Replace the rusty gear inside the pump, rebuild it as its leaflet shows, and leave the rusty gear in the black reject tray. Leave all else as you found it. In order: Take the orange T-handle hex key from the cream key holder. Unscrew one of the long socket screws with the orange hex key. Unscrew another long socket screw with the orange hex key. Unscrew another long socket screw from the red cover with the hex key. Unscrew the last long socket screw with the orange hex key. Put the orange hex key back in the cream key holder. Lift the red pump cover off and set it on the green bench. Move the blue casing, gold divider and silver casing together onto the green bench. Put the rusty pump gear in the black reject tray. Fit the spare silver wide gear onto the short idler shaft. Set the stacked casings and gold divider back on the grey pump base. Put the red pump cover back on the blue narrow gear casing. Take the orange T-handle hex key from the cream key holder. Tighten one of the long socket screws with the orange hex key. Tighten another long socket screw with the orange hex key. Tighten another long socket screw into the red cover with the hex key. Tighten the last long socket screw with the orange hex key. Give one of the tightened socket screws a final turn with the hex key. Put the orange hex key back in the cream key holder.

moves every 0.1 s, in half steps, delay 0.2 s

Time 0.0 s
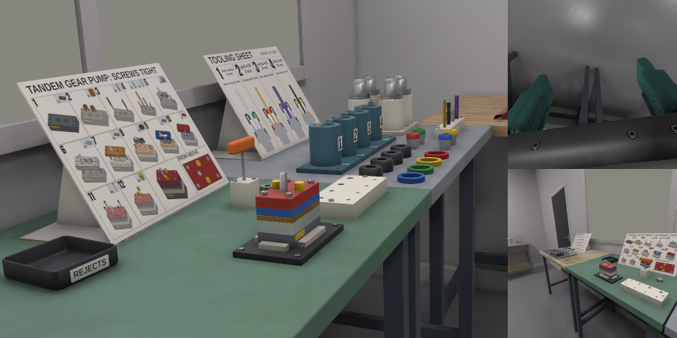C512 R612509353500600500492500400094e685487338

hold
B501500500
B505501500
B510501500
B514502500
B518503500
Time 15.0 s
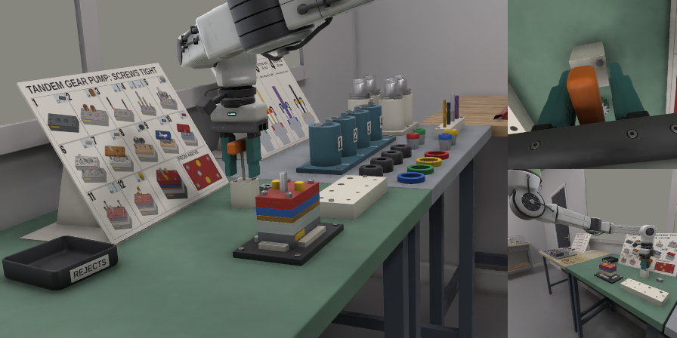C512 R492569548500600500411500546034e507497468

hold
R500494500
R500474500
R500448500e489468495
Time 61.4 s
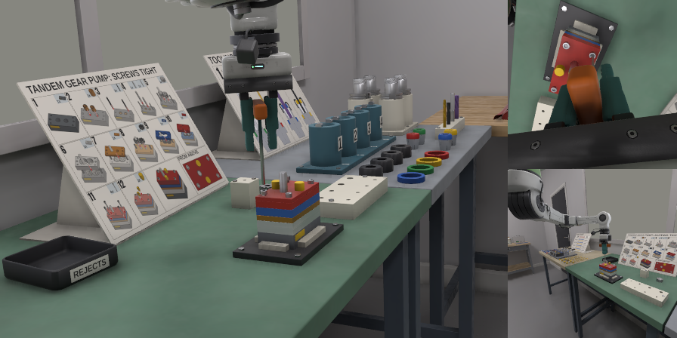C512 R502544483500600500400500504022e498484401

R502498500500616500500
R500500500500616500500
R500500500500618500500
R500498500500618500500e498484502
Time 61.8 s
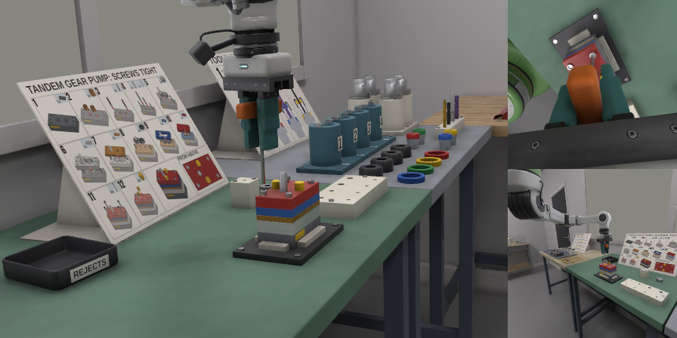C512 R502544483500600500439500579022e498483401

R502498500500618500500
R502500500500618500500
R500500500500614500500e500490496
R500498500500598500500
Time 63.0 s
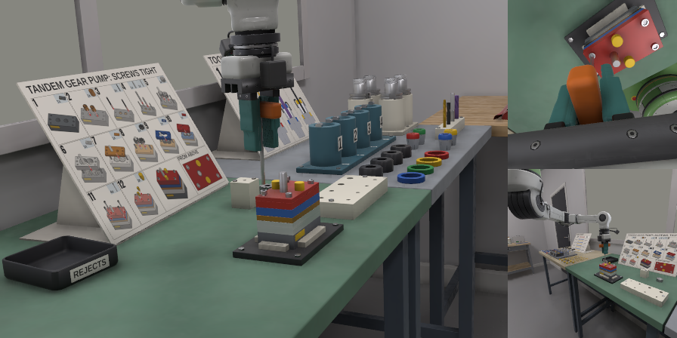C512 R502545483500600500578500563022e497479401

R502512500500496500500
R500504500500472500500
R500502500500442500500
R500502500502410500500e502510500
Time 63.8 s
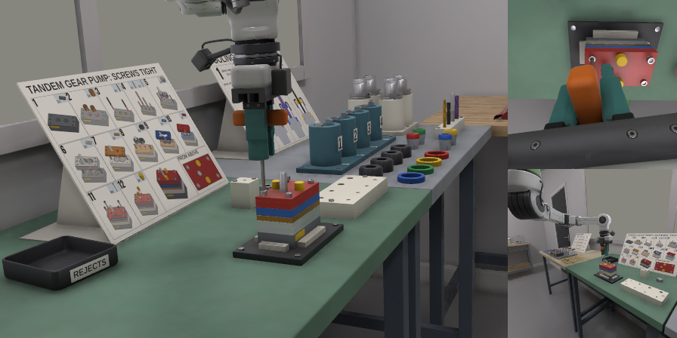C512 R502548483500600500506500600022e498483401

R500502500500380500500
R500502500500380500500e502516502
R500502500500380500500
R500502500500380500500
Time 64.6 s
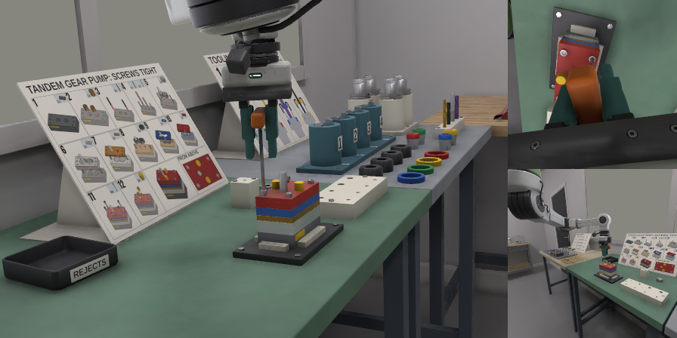C512 R502547483500600500401500486022e499491401

R500502500500380500500
R500502500500380500500e506524499
R500502500500380500500
R500502498500380500500
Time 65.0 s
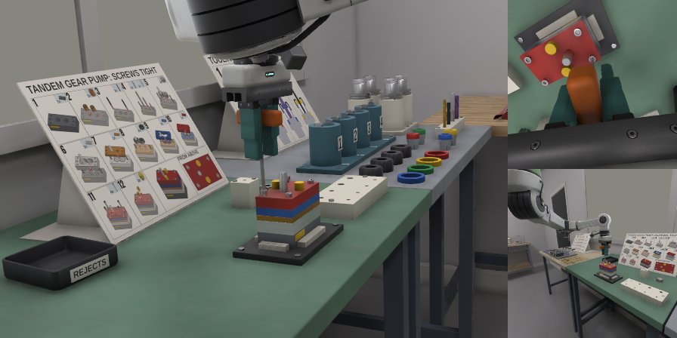C512 R501547483500600499439499421022e500495401

R500502498500380500500e508530501
R502502500500380500500
R502502500500380500500e510532501
R502502500500380500500
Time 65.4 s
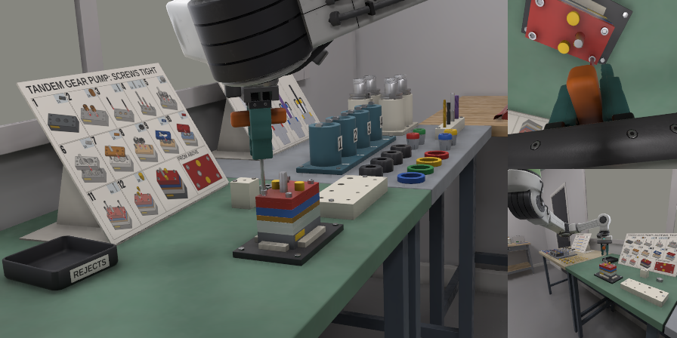C512 R501547483500600499533499405022e502502402

R500502500500382500500e510530503
R500502500500398500500e498494498
R500500500500424500500e489464491
R502496500
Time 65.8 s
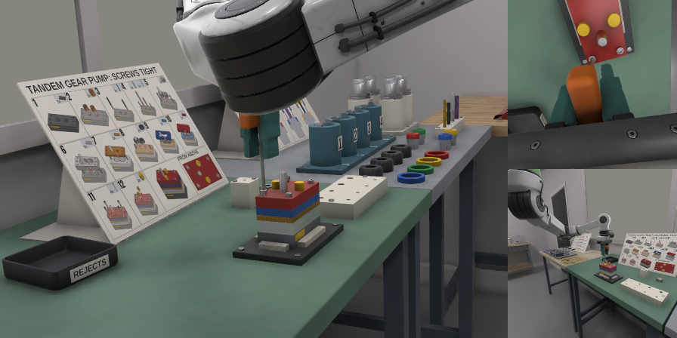C512 R502547483500600499588499453022e503507403

R502490500500506502500e493478495
R500486500500540500500e492476497
R500484500500564498500e492474497
R500490500500588500500e494474497
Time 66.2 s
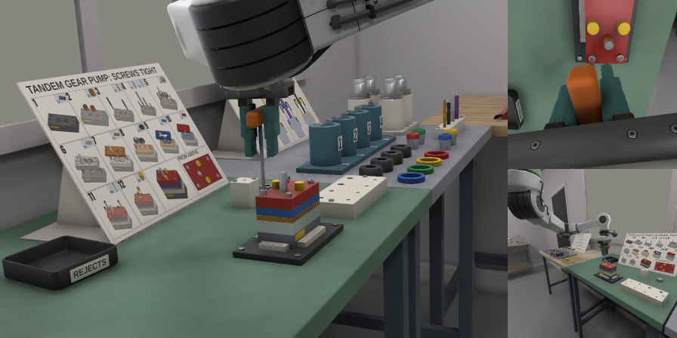C512 R502546483500600500593500463022e501500402

R500490500500606500500e494472497
R500494500500614500500e494472499
R500498500500616500500
R500498500500618500500
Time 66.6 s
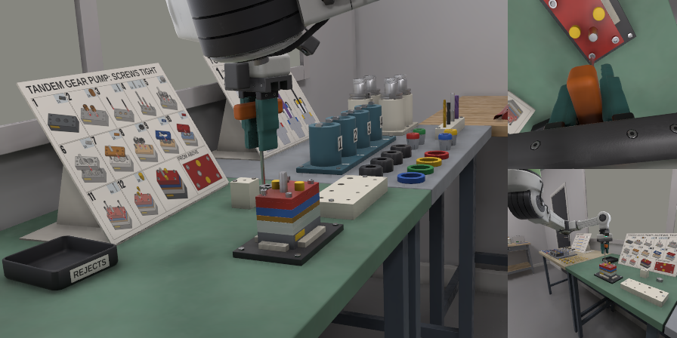C512 R502544483500600500553500415022e500495401

R500498500500618500500e496478498
R500500500500616500500
R500500500500616500500e496476500
R500498500498618500500
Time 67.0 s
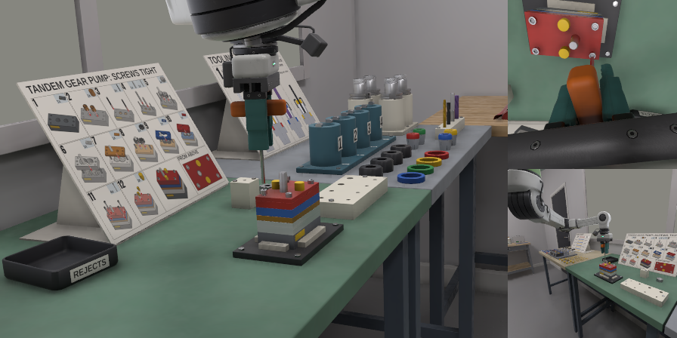C512 R501544483500600500469500405022e499491401

R500498500500618500500
R502500500500618500500e498484500
R500500500500616500500
R500498500500616500500
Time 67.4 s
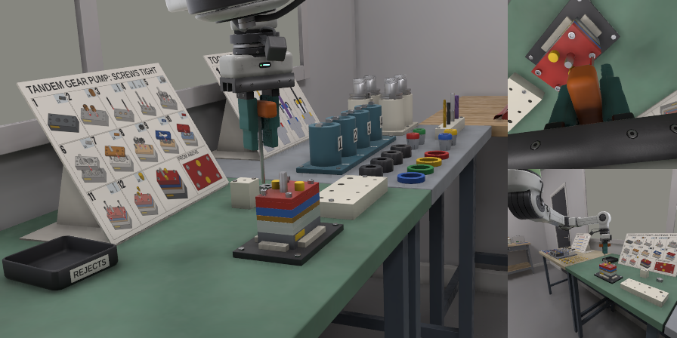C512 R502544483500600500407500462022e498487401

R502498500500618500500e498484500
R502498500500618500500
R500500500500618500500
R500500500500616500500
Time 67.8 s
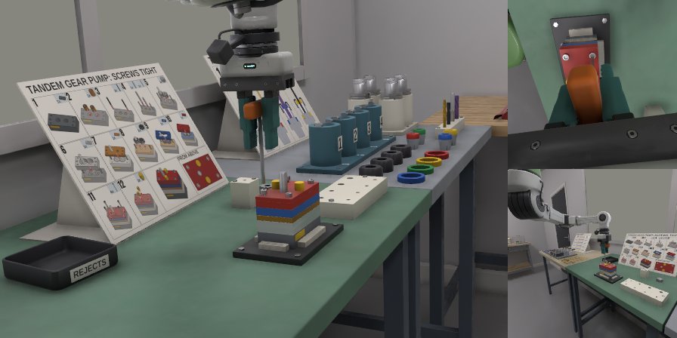C512 R502544483500600500411500546022e498483401

R500498500500616500500
R502498500500618500500
R500500500500618500500
R500500500500618500500e498484502
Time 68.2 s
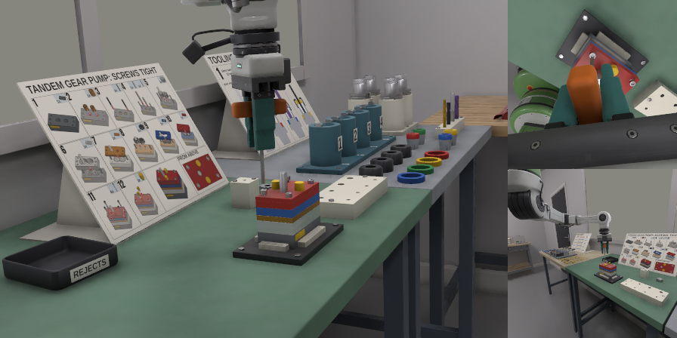C512 R502544483500600500478500598022e498482401

R500498500500614500500
R500498500500598500500
R500500500500576500500
R500500500500542500500
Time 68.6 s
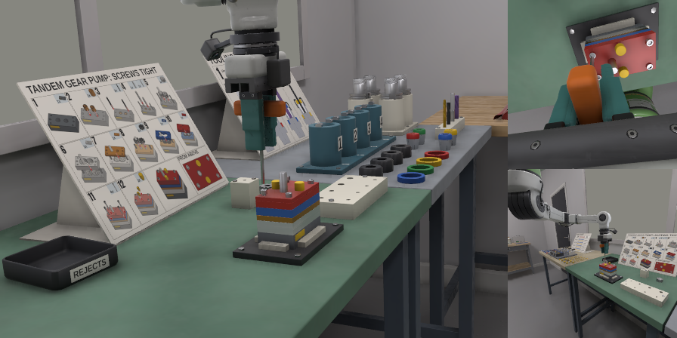C512 R502544483500600500559500581022e497480401

R502498500500514500500
hold
hold
R500510500500500500500
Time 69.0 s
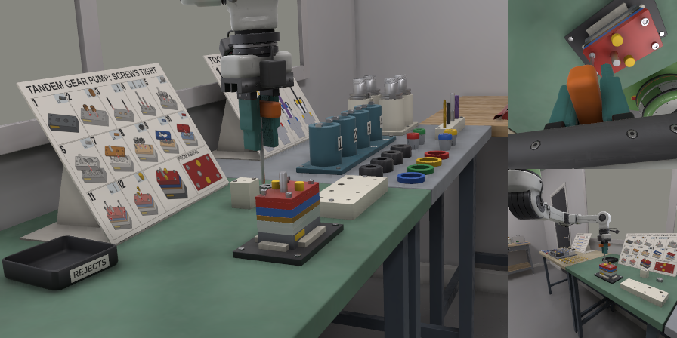C512 R502544483500600500578500563022e497479401

R500518500
R500516500
R500510500500496500500
R500506500500472500500e500500500
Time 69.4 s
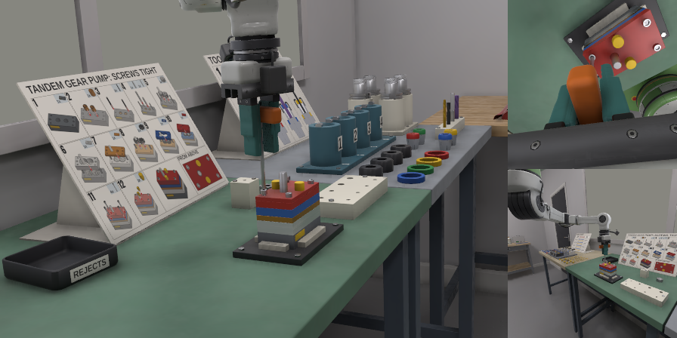C512 R502547483500600500578500562022e498481401

R500502500500442500500
R500502500500410500500
R500502500500390500500e502514498
R500502500500382500500
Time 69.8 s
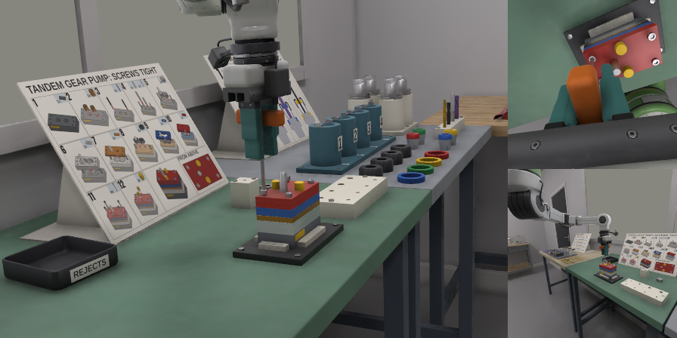C512 R502547483500600500557500582022e498482401

R500502500500380502500
R500502500500380502500e502514500
R500502500500380500500
R500502500500378500500
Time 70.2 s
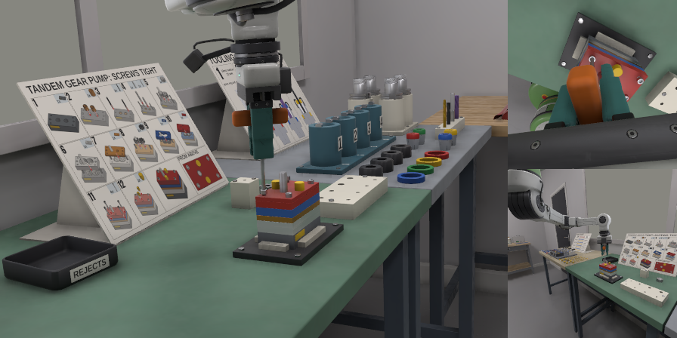C512 R502547483500600500474500597022e498485401

R500502500500378500500e504522498
R500502500500380500500
R500502500500380500500e504520498
R500502500500378500500
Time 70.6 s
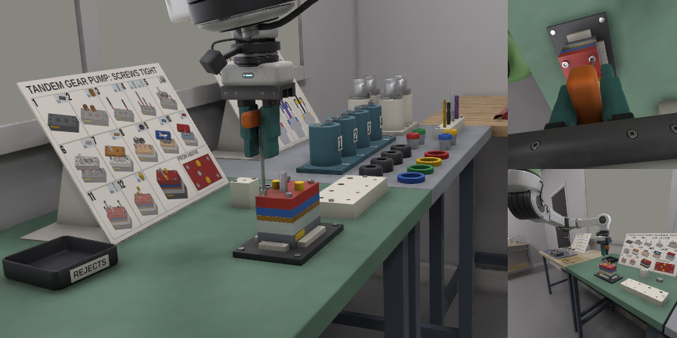C512 R502547483500600500409500541022e499489401

R500502500500378500500e504520500
R500502500500380500500
R500502500500380500500
R500502500500380500500
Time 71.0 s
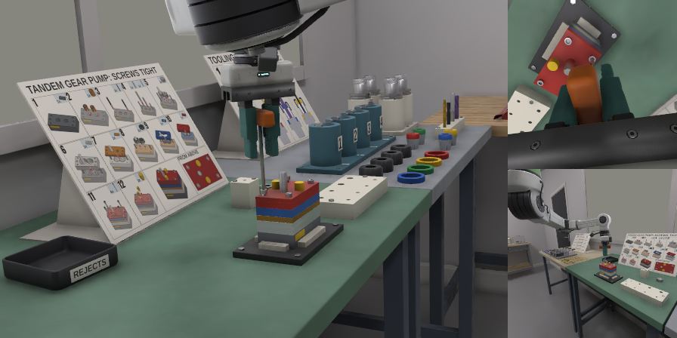C512 R502547483500600500411500455022e499493401

R500502500502380500500e508526499
R500502498502378500500
R500502500500378500500
R500502500500380500500
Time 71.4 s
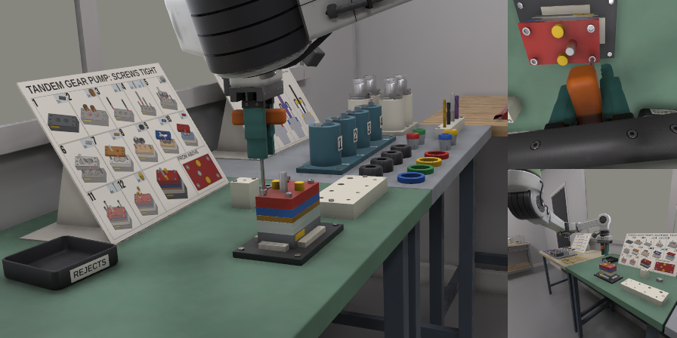C512 R501547483500600500478500402022e501499402

R502502500500380500500e511532505
R502502500500378500500
R500502500500382500500e511530505
R500502500500400500500e500500498
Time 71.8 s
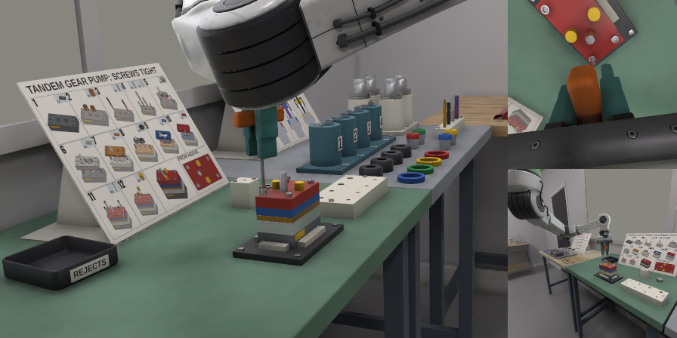C512 R502547483500600500562500421022e503506403

R500500500502424500500e491470489
R500496500500464500500e489464491
R500490500500504500500
R500486500500540500500e491474495
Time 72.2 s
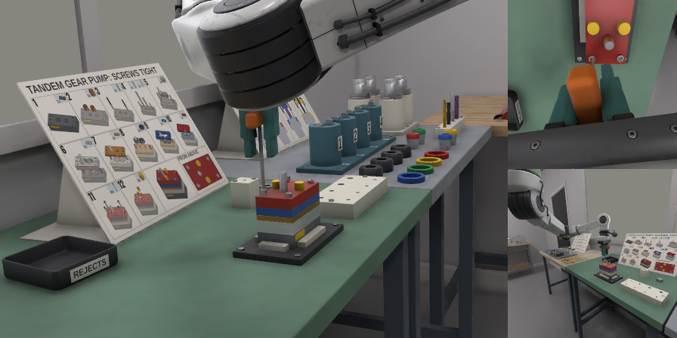C512 R502547483500600500597500475022e503506403

R500486500500564500500e485450492
R500488500500588500500e485444494
R500490500500606500500e489456495
R500494500500614500500e494472497
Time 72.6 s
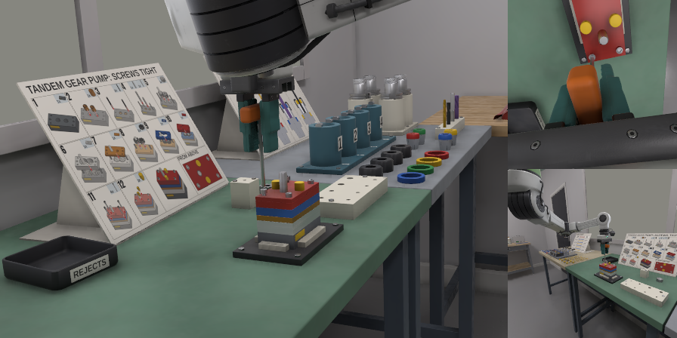C512 R501545483500600500583500444022e501498402

R500498500500616500500
R500498500500618500500e496478500
R500498500500618500500
R502498500500616500500
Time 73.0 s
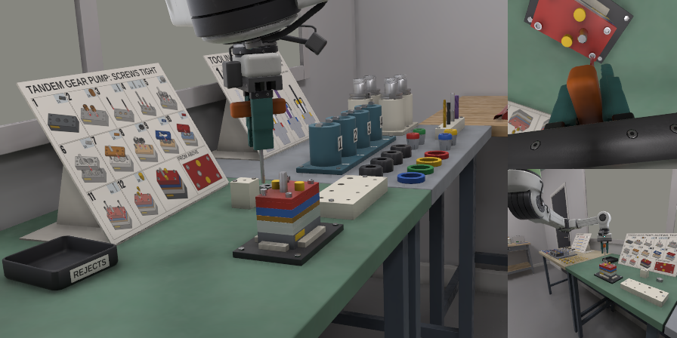C512 R501544483500600500501500400022e499490401

R500500500500616500500e496478502
R500500500500618500500
R500500500500618500500
R500498500500616500500e498484502
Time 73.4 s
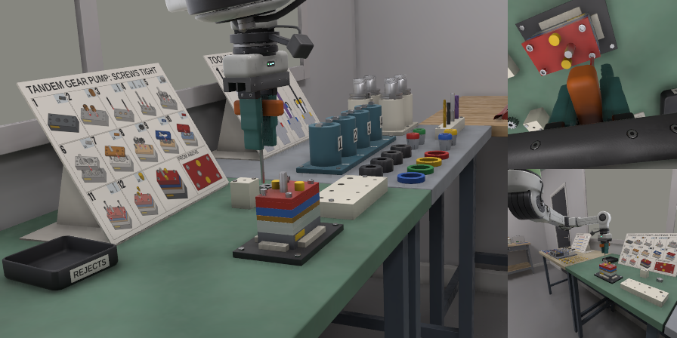C512 R501544483500600500425500434022e498486401

R502498500500616500500
R502498500500618500500e498484502
R500500500500618500500
R500498500500618500500
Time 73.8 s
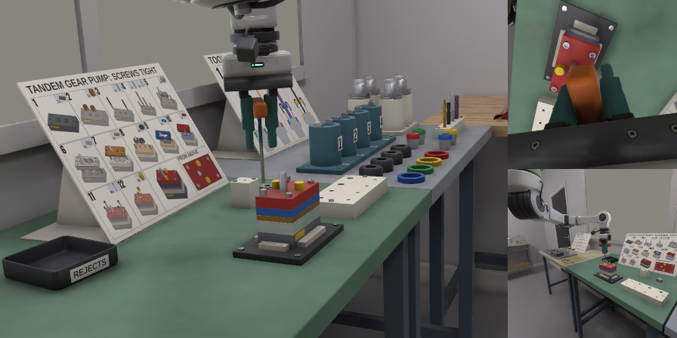C512 R502544483500600500400500504022e498484401

R502500500500618500500
R502500500500616500500
R500498500500616500500
R500498500500618500500
